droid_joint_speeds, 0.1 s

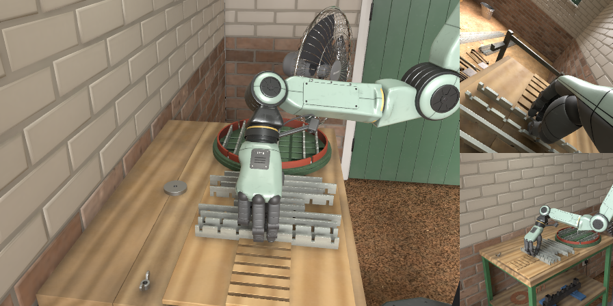R joints 2 18 81 35 -87 -72, 605 102 31, 0 0 -100, 32 95 0, 7, tips 19 43 148, 31 69 150, 8 70 150, -14 48 80. Torso joints 768. Base. Camera 776 733 514, -14 -88 -44, -99 16 -1

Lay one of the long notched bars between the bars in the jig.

[-0.01, -0.02, 0.03, 0.00, 0.01, 0.01, 0.93, 0.000, 0.000, 0.000, 0.000, 0.000, 0.000, 0.000, 0.000, 0.000, 0.000, 0.000, 0.000, 0.000, 0.000, 0.000, 0.00]
